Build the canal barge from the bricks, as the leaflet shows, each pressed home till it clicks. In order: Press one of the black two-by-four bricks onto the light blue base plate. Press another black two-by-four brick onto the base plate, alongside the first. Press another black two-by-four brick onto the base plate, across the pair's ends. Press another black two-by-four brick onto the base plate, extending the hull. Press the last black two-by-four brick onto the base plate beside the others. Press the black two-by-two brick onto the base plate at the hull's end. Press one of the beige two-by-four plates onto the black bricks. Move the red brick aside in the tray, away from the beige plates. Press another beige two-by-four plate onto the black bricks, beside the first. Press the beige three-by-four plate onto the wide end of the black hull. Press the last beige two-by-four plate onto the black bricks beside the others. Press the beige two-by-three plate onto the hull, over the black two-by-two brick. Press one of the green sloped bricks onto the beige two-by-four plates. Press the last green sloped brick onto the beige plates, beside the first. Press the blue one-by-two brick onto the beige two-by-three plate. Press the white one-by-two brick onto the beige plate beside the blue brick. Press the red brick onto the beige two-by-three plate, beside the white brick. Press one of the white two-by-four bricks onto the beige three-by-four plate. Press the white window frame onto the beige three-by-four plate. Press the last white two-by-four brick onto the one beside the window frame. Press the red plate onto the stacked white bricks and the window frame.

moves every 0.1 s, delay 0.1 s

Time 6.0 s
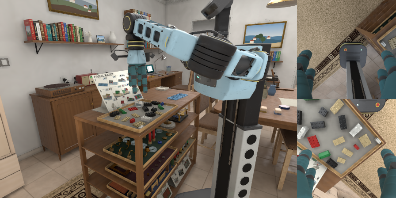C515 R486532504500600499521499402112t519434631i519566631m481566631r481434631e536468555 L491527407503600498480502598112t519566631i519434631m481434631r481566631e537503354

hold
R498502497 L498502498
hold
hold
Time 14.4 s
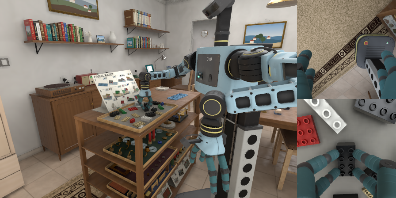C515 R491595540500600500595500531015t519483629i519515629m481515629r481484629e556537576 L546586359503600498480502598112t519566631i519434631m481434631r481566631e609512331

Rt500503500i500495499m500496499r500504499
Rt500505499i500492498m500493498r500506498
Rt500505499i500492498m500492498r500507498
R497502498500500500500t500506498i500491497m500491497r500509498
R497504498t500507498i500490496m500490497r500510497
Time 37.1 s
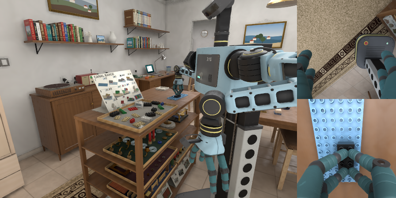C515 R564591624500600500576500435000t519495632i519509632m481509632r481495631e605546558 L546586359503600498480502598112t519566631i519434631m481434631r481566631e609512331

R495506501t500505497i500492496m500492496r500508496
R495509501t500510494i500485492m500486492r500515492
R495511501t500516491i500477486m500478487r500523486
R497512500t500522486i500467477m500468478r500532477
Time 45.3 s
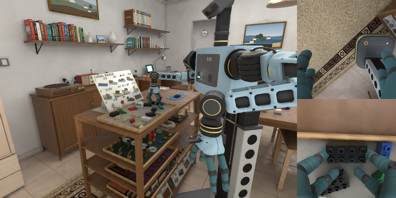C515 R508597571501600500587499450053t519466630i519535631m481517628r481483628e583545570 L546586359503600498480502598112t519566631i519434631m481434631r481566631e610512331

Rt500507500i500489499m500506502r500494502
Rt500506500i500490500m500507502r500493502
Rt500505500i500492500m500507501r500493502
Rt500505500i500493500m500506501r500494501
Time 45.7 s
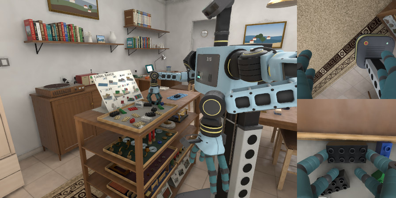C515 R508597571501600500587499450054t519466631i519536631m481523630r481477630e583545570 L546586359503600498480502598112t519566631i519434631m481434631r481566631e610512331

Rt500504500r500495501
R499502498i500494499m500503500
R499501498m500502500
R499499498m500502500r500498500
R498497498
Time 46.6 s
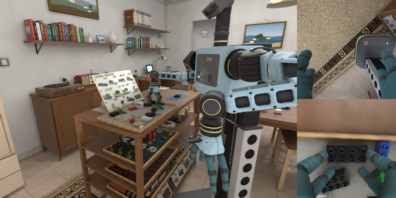C515 R508595571501600500587499450054t519466631i519536631m481529631r481471631e583545570 L546586359503600498480502598112t519566631i519434631m481434631r481566631e610512331

R500480500500505500500
R502477501500508499500
R503474504500510499500
R507473509500513499500
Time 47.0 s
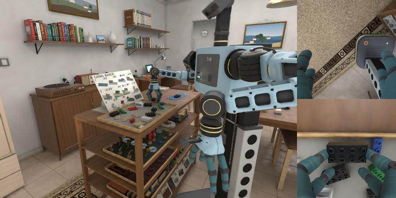C515 R509588572501600500584499445054t519466631i519536631m481529631r481470631e583545571 L546586359503600498480502598112t519566631i519434631m481434631r481566631e610512331

R511474515500515500500
R515478520500518500500
R518481523500520499500
R520486526500522499500
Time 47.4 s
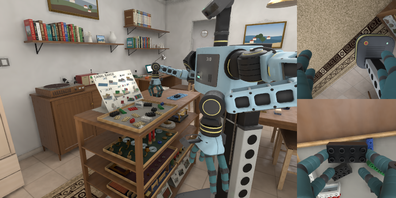C515 R512580576500600499575500434054t519466631i519536631m481529631r481470631e584545570 L546586359503600498480502598112t519566631i519434631m481434631r481566631e610512331

R521489528501523499500
R521493529501523499500
R521494529501524499500
R522496529500524499500e515495497
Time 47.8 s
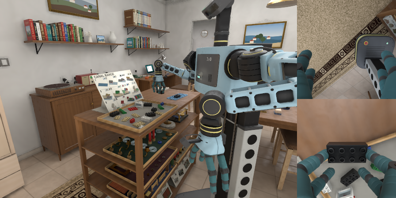C515 R519576585500600499557499418054t519466631i519536631m481529631r481470631e587546568 L546586359503600498480502598112t519566631i519434631m481434631r481566631e610512331

R522496529500524499500e517490499
R522497529501524499500
R522497529501524499500
R521498529501524500500
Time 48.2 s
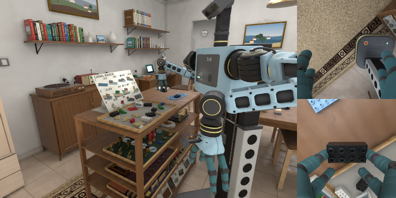C515 R526574595501600499534499406054t519466631i519536631m481529631r481470631e591545568 L546586359503600498480502598112t519566631i519434631m481434631r481566631e610512331

R521500529501524500500
R522501529501524499500
R523502529500523499500
R523502529500523499500
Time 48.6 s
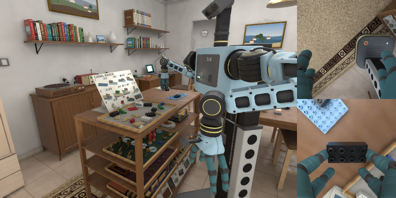C515 R533574605500600499508499400054t519466631i519536631m481529631r481470631e594545567 L546586359503600498480502598112t519566631i519434631m481434631r481566631e610512331

R522502530501524499500
R522503530501524499500
R522504529501524499500
R522505528501524500500
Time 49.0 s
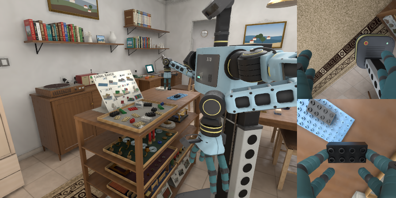C515 R540574614501600498483498402054t519466631i519536631m481529631r481470631e594544567 L546586359503600498480502598112t519566631i519434631m481434631r481566631e610512331

R521506527501523500500
R521508527501522500500
R520511526501521499500
R518514524501519499500
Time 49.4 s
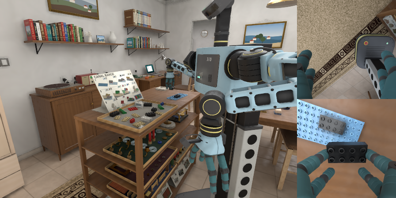C515 R548576624500600498459498409054t519466631i519536631m481529631r481470631e594544567 L546586359503600498480502598112t519566631i519434631m481434631r481566631e610512331

R515517520501517499500
R511520515501514499500
R508522510501511499500
R505522505501508500500
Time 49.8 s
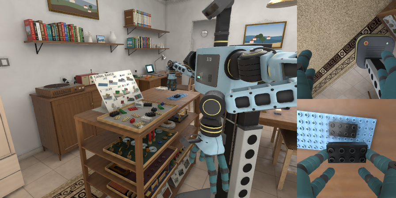C515 R553582632500600498440499420054t519466631i519536631m481529631r481470631e593544568 L546586359503600498480502598112t519566631i519434631m481434631r481566631e610512331

R502520502501506500500
R501517500
R500514499
R500510498
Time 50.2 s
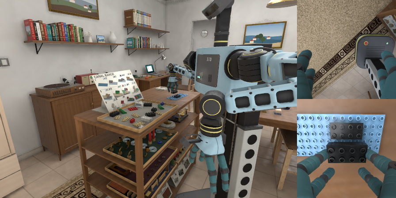C515 R554588633500600498435499424054t519466631i519536631m481529631r481470631e592545567 L546586359503600498480502598112t519566631i519434631m481434631r481566631e610512331

hold
R499503497
hold
R499501498
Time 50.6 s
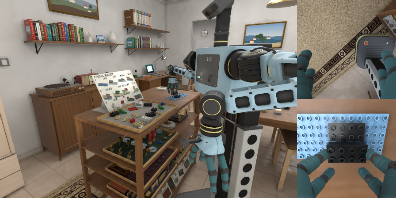C515 R555590633500600499435499424054t519466631i519536631m481529631r481470631e593546567 L546586359503600498480502598112t519566631i519434631m481434631r481566631e610512331

hold
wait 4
R500499497
hold
hold
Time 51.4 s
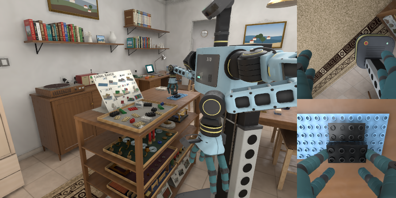C515 R555590633500600499435499424054t519466631i519536631m481529631r481470631e593546566 L546586359503600498480502598112t519566631i519434631m481434631r481566631e610512331

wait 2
R498502499
R498503500
R498506501
R498508500
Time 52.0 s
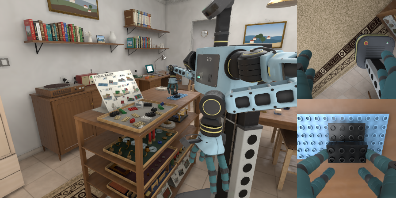C515 R555590633500600499435499424054t519466631i519536631m481529631r481470631e593546566 L546586359503600498480502598112t519566631i519434631m481434631r481566631e610512331

R499510500500501499500
R499511499
R499510498
R499508498
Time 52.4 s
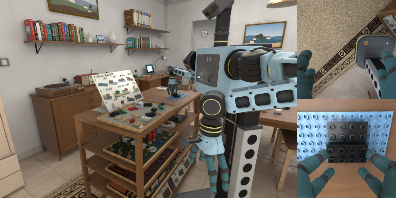C515 R555593634501600498435499424054t519466631i519536631m481529631r481470631e592546567 L546586359503600498480502598112t519566631i519434631m481434631r481566631e610512331

R499506498
hold
hold
hold
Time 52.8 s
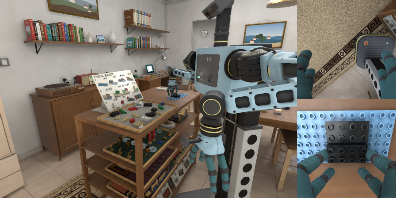C515 R554595634501600498434500424054t519466631i519536631m481529631r481470631e591546566 L546586359503600498480502598112t519566631i519434631m481434631r481566631e610512331

R500500497
R500501496
R501501496500499499500
R500502497
hold
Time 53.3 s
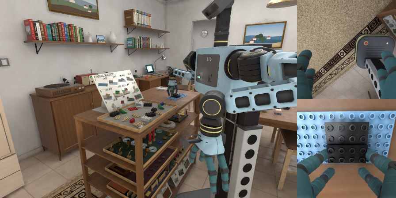C515 R555595633501600498435500424054t519466631i519536631m481529631r481470631e592547566 L546586359503600498480502598112t519566631i519434631m481434631r481566631e610512331

R499502498500500500500
hold
hold
R500503498t500507499i500490499m500495499r500506499
R500506498t500512498i500482497m500487498r500513497
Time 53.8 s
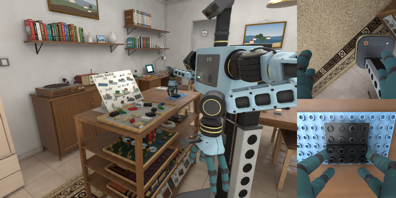C515 R555596633502600498435500424054t519466631i519536631m481529631r481470631e592547566 L546586359503600498480502598112t519566631i519434631m481434631r481566631e610512331

R500509498t500517497i500474495m500480495r500520495
R500510498t500516497i500475495m500484496
R500511498t500513498i500480497m500495499r500505499
R500512498t500510499i500484498m500505502r500495502
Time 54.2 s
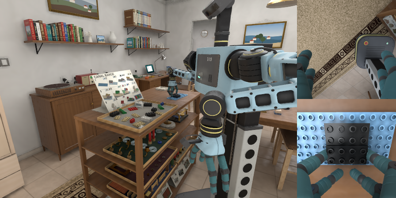C515 R555596633502600498435500424051t519467631i519535631m481512627r481488627e592547566 L546586359503600498480502598112t519566631i519434631m481434631r481566631e609512331

R499512498t500508499i500488499m500510503r500490503
R499512498t500507499i500490499m500510502r500490502
Rt500504500i500495500m500512502r500488502
R500513499
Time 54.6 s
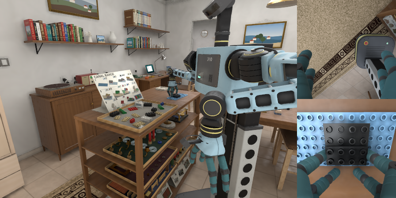C515 R555597633502600498435500424053t519466631i519535630m481521630r481479629e591547567 L546586359503600498480502598112t519566631i519434631m481434631r481566631e609512331

R500513499t500507500i500491500m500502501r500498501
R500514499t500511499i500486499m500494499r500506499
Rt500514498i500480498m500487497r500513497
Rt500515498r500512497
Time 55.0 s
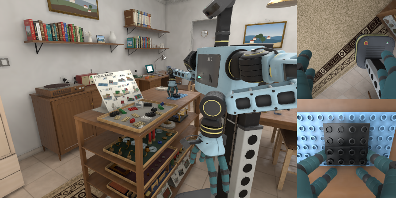C515 R555597633503600498435500424053t519466631i519535630m481523630r481477630e591546567 L546586358503600498480502598112t519566631i519434631m481434631r481566631e609512331

Rt500513498i500481498m500494498r500506498
Rt500511499i500484499m500501500r500499500
Rt500509499i500487499m500506501r500494501
R500515498t500508500i500490500m500508502r500492502
Rt500507500i500491500m500508502r500492502
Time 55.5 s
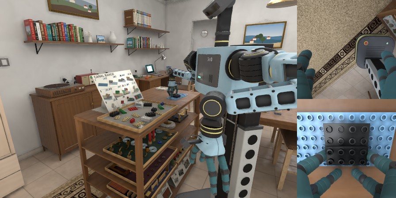C515 R555597633503600497435500424053t519466630i519535630m481517628r481483628e590546567 L546586359503600498480502598112t519566631i519434631m481434631r481566631e609512331

R500514499i500490500m500504501r500496501
Rt500509500i500488500m500499500r500501500
Rt500511499i500485499m500495499r500505499
Rt500512499i500484499m500494498r500506498
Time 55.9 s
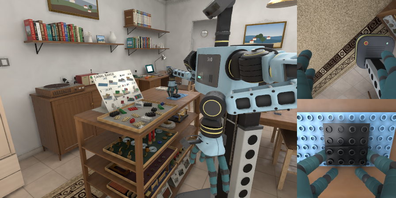C515 R555597633503600498435500424053t519466630i519535630m481523630r481478630e590546567 L546586358503600498480502598112t519566631i519434631m481434631r481566631e609512331

Rr500504499
R500515499t500511499i500485499m500499499
Rt500510500i500486500m500501501r500499501
Ri500487500m500503501r500497501
Rt500509500i500488500m500503501
Ri500489500m500503501r500497501
Rt500508500
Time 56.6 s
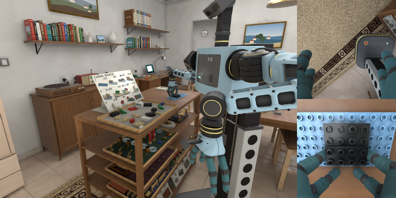C515 R555597633503600498435500424053t519466630i519535630m481520629r481480629e590546567 L546586358503600499480502598112t519566631i519434631m481434631r481566631e609512331

hold
Rr500499500
Rt500509500
R499504500500500500500
R500508499500500501500
R500508499501501502500i500488500
R500506498
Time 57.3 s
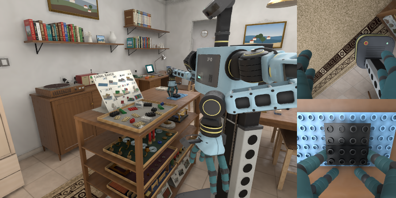C515 R555597633503600497435500424053t519467631i519536630m481522630r481478630e590546567 L546586359503600498480502598112t519566631i519434631m481434631r481566631e609512331

R499505498t500504500i500493500
Rt501500500i500500499
R499505499t500498500i500502500m500502500r500498500
Rt500496500i500504500m500505500r500495500
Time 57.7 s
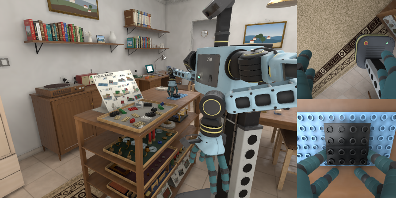C515 R555597633502600498435500424054t519466631i519537630m481522630r481478630e591546567 L546586359503600498480502598112t519566631i519434631m481434631r481566631e609512331

Rt500489501i500510501m500517501r500483501
Rt499484500i500515501m500520501r500480501
Rt499483500i500516501
Rt499491499i500509500
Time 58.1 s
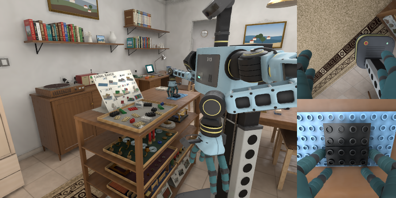C515 R555598633502600498435500424075t519455631i519546631m481537631r481463631e591547566 L546586359503600498480502598112t519566631i519434631m481434631r481566631e609512331

Rt499497500
Rm500502500r500498500
R500499498i500506500
R500496498m500501500
R500491498t500502500i500497500m500495500r500505500
